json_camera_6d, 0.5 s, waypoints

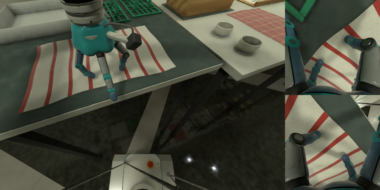R -95 -66 297, -2 53 85, -94 28 -19, 64, tips 0 -38 123, 96 0 109, 0 39 123, -96 0 109. L -171 -228 410, -1 53 85, 94 -28 19, 64, tips 0 39 123, 92 0 112, 0 -38 123, -94 0 111. Base. Head 0 56. Camera 226, 0 -56 -83
{"right": {"position": [-0.095, -0.066, 0.297], "rotation": [0.344, 0.800, -0.492, -0.939, 0.284, -0.195], "gripper": 0.064, "thumb": [0.000, -0.038, 0.123], "index": [0.096, 0.000, 0.109], "middle": [0.000, 0.039, 0.123], "ring": [-0.096, 0.000, 0.109]}, "left": {"position": [-0.171, -0.228, 0.410], "rotation": [-0.341, -0.802, 0.491, 0.940, -0.284, 0.189], "gripper": 0.064, "thumb": [0.000, 0.039, 0.123], "index": [0.092, 0.000, 0.112], "middle": [0.000, -0.038, 0.123], "ring": [-0.094, 0.000, 0.111]}, "base": [0.000, 0.000, 0.000], "head": [0.001, 0.978]}

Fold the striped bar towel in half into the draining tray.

{"right": {"position": [-0.095, -0.062, 0.303], "rotation": [0.345, 0.800, -0.492, -0.939, 0.285, -0.195], "gripper": 0.064, "thumb": [0.000, -0.038, 0.123], "index": [0.096, 0.000, 0.108], "middle": [0.000, 0.040, 0.123], "ring": [-0.096, 0.000, 0.108]}, "left": {"position": [-0.172, -0.225, 0.414], "rotation": [-0.341, -0.802, 0.490, 0.940, -0.284, 0.189], "gripper": 0.064, "thumb": [0.000, 0.039, 0.123], "index": [0.095, 0.000, 0.109], "middle": [0.000, -0.039, 0.123], "ring": [-0.097, 0.000, 0.108]}, "base": [0.000, 0.000, -0.001], "head": [0.001, 0.977]}
